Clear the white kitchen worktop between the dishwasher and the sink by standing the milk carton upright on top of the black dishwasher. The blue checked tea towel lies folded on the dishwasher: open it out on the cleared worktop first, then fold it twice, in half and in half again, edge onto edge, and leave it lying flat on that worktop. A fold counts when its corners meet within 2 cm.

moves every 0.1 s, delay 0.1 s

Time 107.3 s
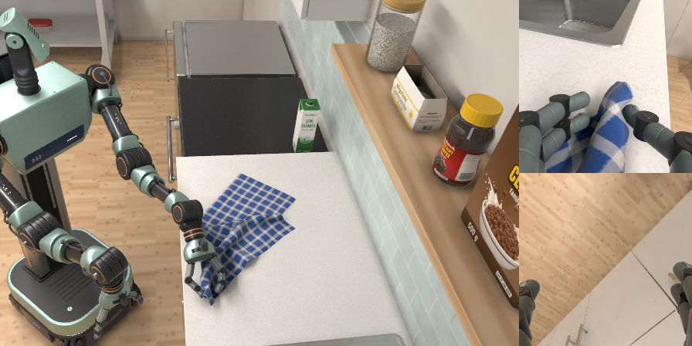C543 R431830444500600500559500581126t500425646i512574647m488574647e370797489 L494815459534550421408499460029t500524645i512478647m488478646e422796567

L503480497t500483494i500514496m500513496
L504475495t500472487i500523491m500522491
L503478496t500501501i500501500m500500501
L501484498t500511506i500492504
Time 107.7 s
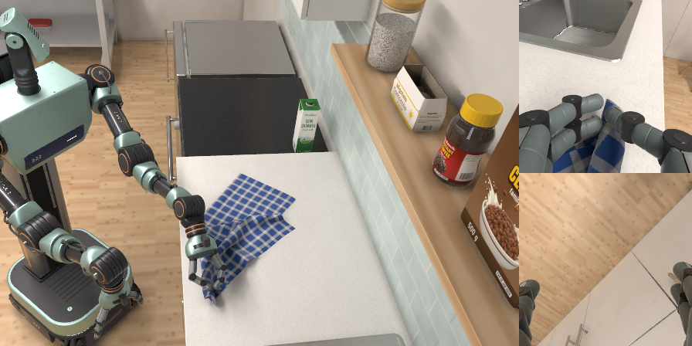C543 R431830444500600500559500581126t500425646i512574647m488574647e370797489 L495806457535550421408499460000t500504638i512494642m488493641e425790565

L500492500i500488505
hold
hold
hold
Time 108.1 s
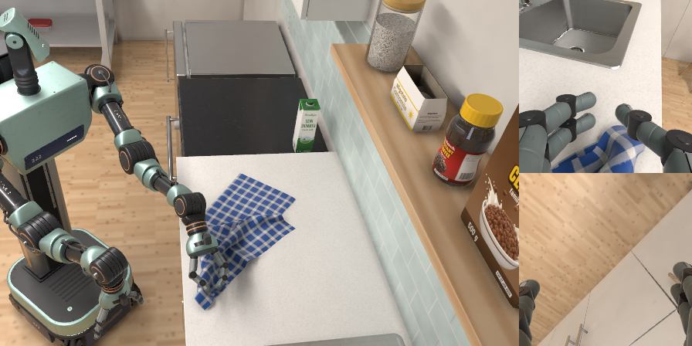C543 R431830444500600500559500581126t500425646i512574647m488574647e370797489 L496804456534550421408499460019t500519646i512482646m488483646e426787564

hold
R500498501500503499500t500506500i500494500m500494500 L503498507500499500500t500506500i500494500m500494500
R501496501501508498500t500512500i500488500m500488500 L510498515501497501500t500514500i500486500m500486500
R503494500503514496500t500511500i500489500m500489500 L518498526503496502500t500521500i500478500m500478500
R505492500504519494500t500509499i500490499m500490499 L525497535504494503500t500526500i500474500m500474500
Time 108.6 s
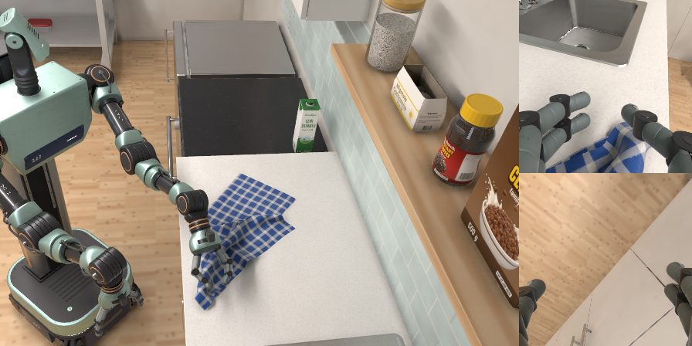C543 R431829444502600501566497575114t500434646i512565647m488565647e370797489 L499804460536552422410499457036t500527646i512474647m488474646e426788565

R506491500505524493500t500507500i500489500m500489500 L530497544505492504500t500527500i500472500m500472500
R506489499506527493500t500506500i500489500m500489500 L533497551506490505500t500522500i500477500m500477500
R507487499507529493500t500506500i500488500m500488500 L533497555507489506500t500514499
R507487500508529493500t500507500i500489500m500489500 L531498556507489506500i500494499
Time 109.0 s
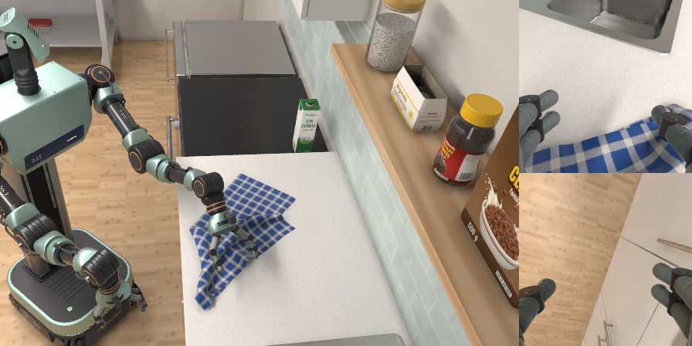C543 R435825444514599507588484545093t500442646i512552647m488552647e368796486 L513803481542560432416497445097t500557646i512444647m488444647e432791572

R506487500509529493500t500507500i500489500m500489500 L528498558508489505500
R505486500510529494500t500508500i500488500m500488500 L525498559508488506500
R505484500512528494500t500508500i500489500m500489500 L523499560508488507500
R505484500513528494500t500509500i500495500m500495500 L520500560508487507500
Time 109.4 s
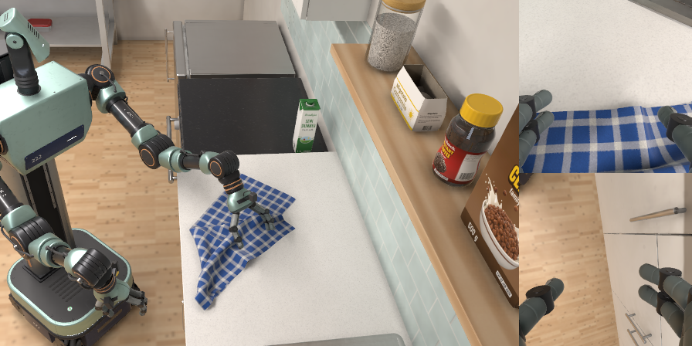C543 R438819443528595511596472499071t500451646i512539647m488539647e366796483 L526803506547571448427497431104t500561645i512440646m488440647e440793580

R505484501513527495500t500509500i500496500m500496500 L517499560508487507500
R504483501515527496500t500509500 L515499562509486508500
R504482501516526496500t500502499i500496499m500496499 L511500563509485508500
R504482501516526496500t500513498i500488498m500488498 L508500562508485509500
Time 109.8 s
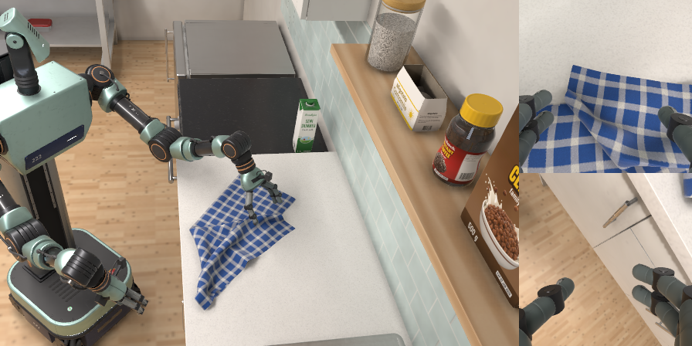C543 R441812443540590517585471455055t500461646i512534647m488534647e364795480 L534804534547582467443499418104t500561645i512440646m488440647e446792590

R503480501518526497500t500503500i500498500m500498500 L506500557507486509500
R503481502518524497500t500514498i500493499m500493499 L503500546506489507500
R505482502518524497500t500498501i500506501m500506501 L501500534505492505500
R510485504517523497500 L500499522504494504500
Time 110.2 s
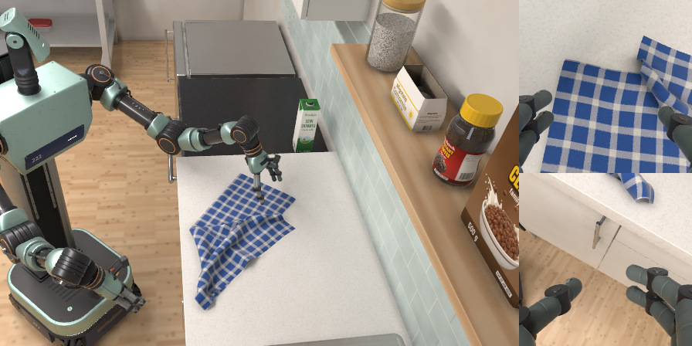C543 R444804444552582522559484421039t500471645i512527646m488527646e361795478 L537804557541590484460502408104t500561645i512440646m488440647e451792599

R521491506513521496500 L500499510
R533498508509520496500
R546505512504519495500
R555507516500518493500
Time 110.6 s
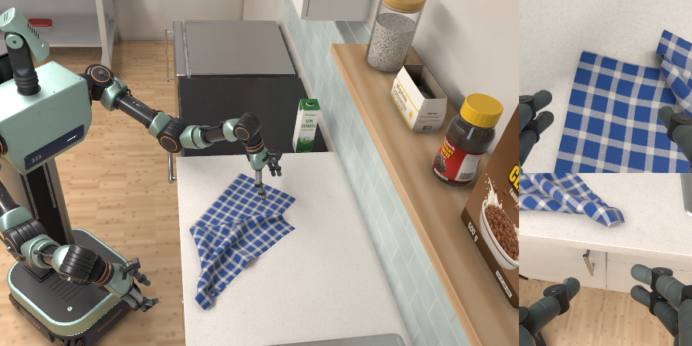C543 R456801446563575518530498405050t500466646i512533647m488533647e363795480 L537805561539591488464503407104t500561645i512440646m488440647e452790601

R558508521497517492500
R557505524496516491500
R548503525495513492500 L498498501
R539500523495511493500
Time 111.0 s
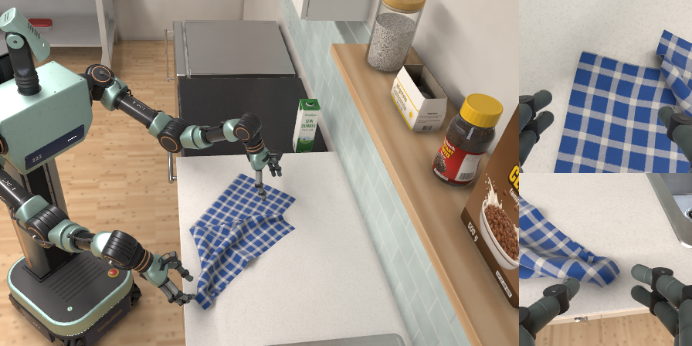C543 R481805455574568499505493400050t500466646i512533647m488533647e374795494 L537805561539591488463503407104t500561645i512440646m488440647e452790600

R529499518496508494500
R517498512497504496500
R507499506
hold
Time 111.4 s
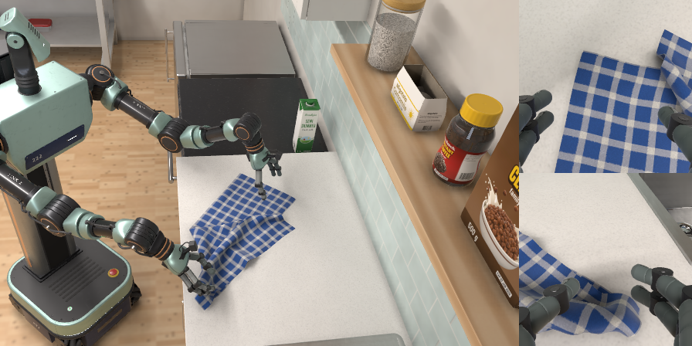C543 R493805461578562488495488401050t500466646i512533647m488533647e380793503 L537805561539591488463503407104t500561645i512440646m488440647e452791600

R498499500500500499500
hold
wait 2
R498498500 L498499499
R497497500
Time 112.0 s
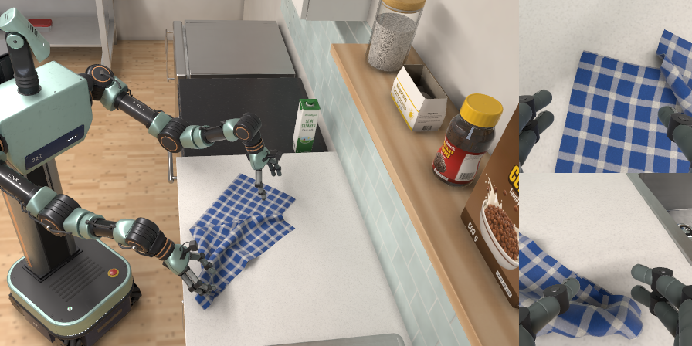C543 R493805461578561488494488401050t500466646i512533647m488533647e380793503 L537805561539591488463503407104t500561645i512440646m488440647e452790601

hold
hold
hold
R497500497499501500500 L497500499
R496501494 L495502498
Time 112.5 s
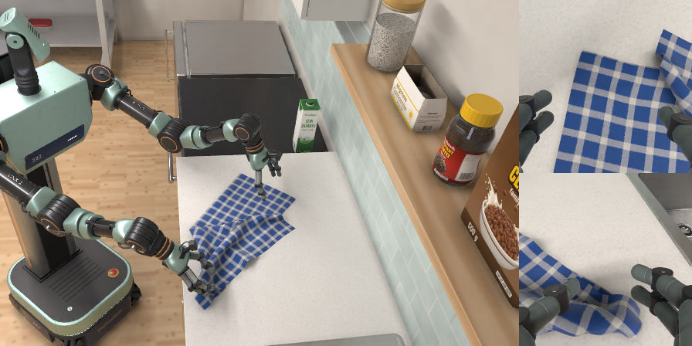C543 R493804461578562488495488401050t500466646i512533647m488533647e380794503 L537805561539591488463503407104t500561645i512440646m488440647e452791600

R495503489498501500500 L493504497
R494505484497501500500 L491506496
R492507481496502500500 L490509495501500500500
R491508478495503500500 L489511495
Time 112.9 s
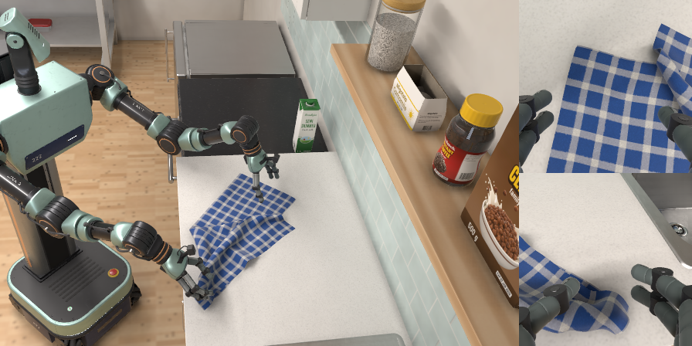C543 R491806457578561485493485401050t500466646i512533647m488533647e379794502 L535807559539591488463503407104t500561645i512440646m488440647e451793600

R492508480496502500500 L489510495
R492509482497502500500 L491510496
R494510486498501499500 L494509498
R495512490498500499500 L496508499
